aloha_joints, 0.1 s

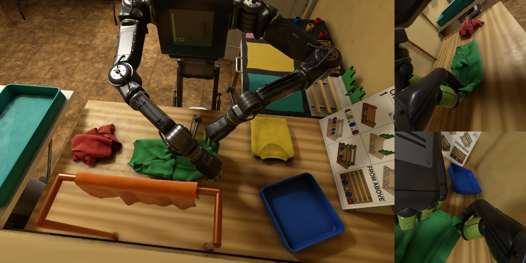R joints 76 1 -81 52 89 -54 -27, 572 116 114, 0 0 -100, 31 95 0, 1, tips 16 42 122, 19 59 126, 4 58 125, -12 52 121, -28 54 109. L joints 81 53 -95 112 83 -44 -5, 437 122 114, -1 1 -100, -43 90 1, 0, tips 16 -45 122, 21 -60 126, 4 -58 125, -13 -54 122, -28 -55 110. Torso joints 439. Base. Camera 830 92 812, -51 -5 -86, -10 100 0
[1.414, 0.926, -1.665, 1.963, 1.454, -0.769, -0.093, 0.00, 0.016, -0.045, 0.122, 0.021, -0.060, 0.126, 0.004, -0.058, 0.125, -0.013, -0.054, 0.122, -0.028, -0.055, 0.110, 1.328, 0.010, -1.410, 0.906, 1.554, -0.945, -0.467, 0.01, 0.016, 0.042, 0.122, 0.019, 0.059, 0.126, 0.004, 0.058, 0.125, -0.012, 0.052, 0.121, -0.028, 0.054, 0.109, 0.439, 0.000, 0.000, 0.000]

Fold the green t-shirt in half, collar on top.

[1.458, 0.873, -1.662, 1.990, 1.402, -0.797, 0.037, 0.00, 0.019, -0.067, 0.111, 0.020, -0.042, 0.118, 0.004, -0.051, 0.122, -0.013, -0.054, 0.122, -0.028, -0.055, 0.110, 1.350, 0.087, -1.396, 0.997, 1.564, -0.980, -0.445, 0.00, 0.019, 0.066, 0.111, 0.020, 0.041, 0.118, 0.004, 0.049, 0.121, -0.012, 0.052, 0.122, -0.028, 0.054, 0.109, 0.441, 0.000, 0.000, 0.000]
